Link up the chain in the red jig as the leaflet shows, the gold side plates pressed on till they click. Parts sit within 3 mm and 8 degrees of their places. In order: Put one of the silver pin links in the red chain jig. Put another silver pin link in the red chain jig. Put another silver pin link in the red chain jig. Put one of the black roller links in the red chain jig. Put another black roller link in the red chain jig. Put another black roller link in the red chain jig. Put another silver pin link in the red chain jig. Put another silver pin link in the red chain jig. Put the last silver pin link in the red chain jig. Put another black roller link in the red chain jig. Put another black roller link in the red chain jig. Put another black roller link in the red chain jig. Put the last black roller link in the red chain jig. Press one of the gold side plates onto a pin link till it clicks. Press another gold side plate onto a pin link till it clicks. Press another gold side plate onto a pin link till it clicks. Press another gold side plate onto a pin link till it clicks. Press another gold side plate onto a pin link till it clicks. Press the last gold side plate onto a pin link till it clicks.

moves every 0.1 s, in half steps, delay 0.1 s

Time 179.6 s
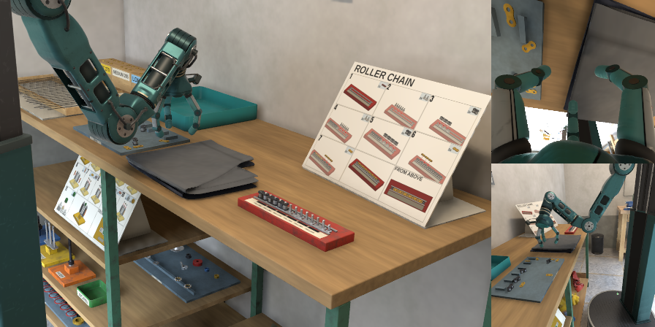C519 R452620658500600499541499409080t500452652i541524652m458524652e426600599

R434502592501474501500
R434504592501474501500
R437504592500474506500
R437504592497472511500
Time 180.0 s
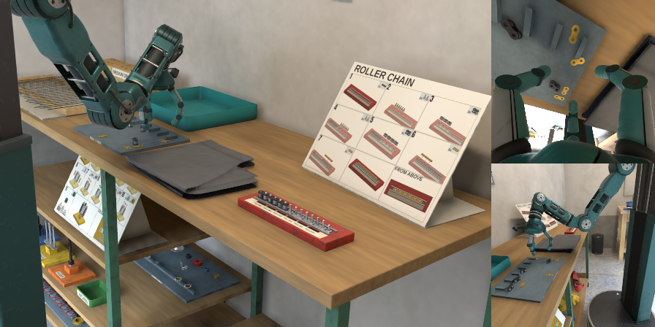C519 R438620678500600499557499418080t500452652i541524652m458524652e423595610

R437504592498472514500
R439506591499474516500
R445506583499476516500
R456506569500480514500
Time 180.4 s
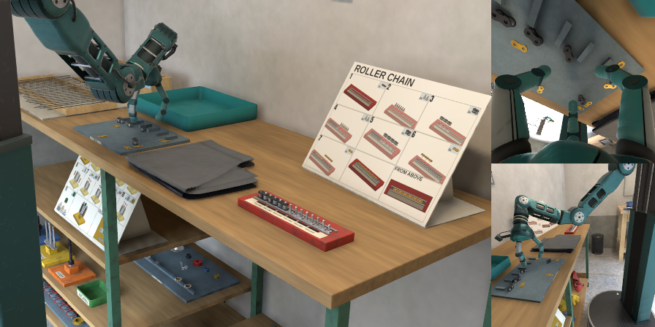C519 R424622697490599495572504431080t500452652i541524652m458524652e421583625

R470506546500486514500
R484506526499492513500
R495504511499496510500
hold
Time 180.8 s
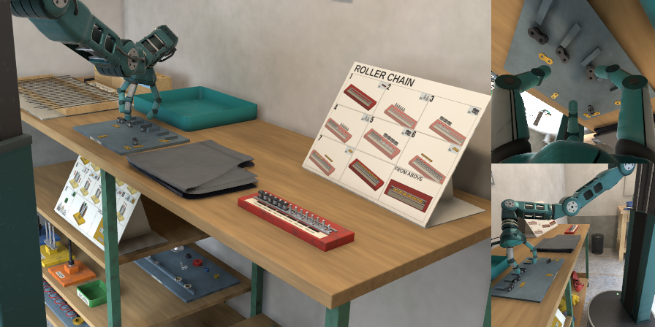C519 R418623705482598492578509438080t500452652i541524652m458524652e422570635

R503500500
hold
hold
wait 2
R501516499
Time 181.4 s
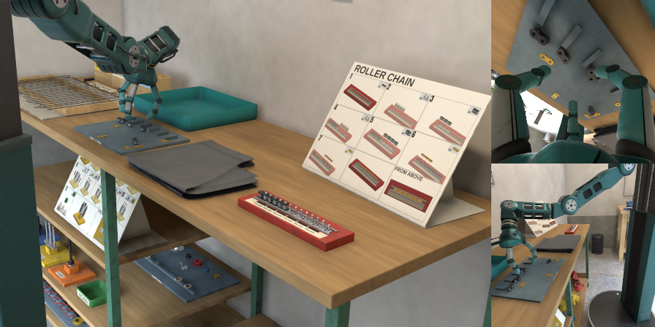C519 R418623705481598492578510438080t500452652i541524652m458524652e423568636

R499530499
R499532499
R499524499
R498512496
